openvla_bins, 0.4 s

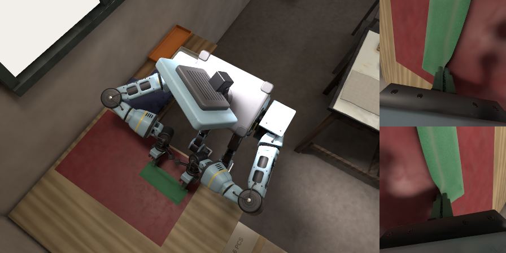R -190 201 1400, -35 76 54, -51 33 -80, 2. L -34 313 1345, -36 76 54, 51 -33 80, 3. Base. Camera 1364, 0 -44 -90

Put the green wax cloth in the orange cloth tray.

129 127 127 125 127 129 12 129 127 126 126 127 129 14 128 128 128
